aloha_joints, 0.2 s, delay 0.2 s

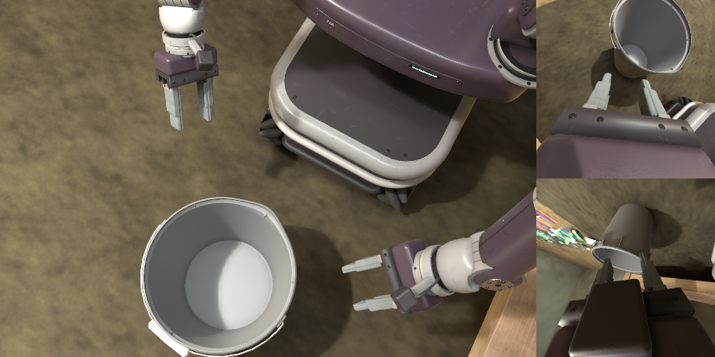R joints 37 31 36 125 -55 -46 125, 356 -245 351, 55 33 -77, -81 43 -39, 50. L joints 13 24 51 91 98 36 34, 469 147 362, 40 -51 -76, -68 -72 12, 50. Torso joints 207. Camera 602 46 1148, -26 -14 -96, -51 86 1
[0.222, 0.412, 0.883, 1.592, 1.705, 0.632, 0.587, 0.53, 0.640, 0.544, 0.631, 2.190, -0.962, -0.798, 2.188, 0.53, 0.207]

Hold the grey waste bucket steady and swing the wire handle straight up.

[0.181, 0.608, 0.722, 1.468, 1.583, 0.667, 0.852, 0.53, 0.306, 0.421, 0.685, 2.142, -0.613, -0.600, 1.845, 0.53, 0.207]
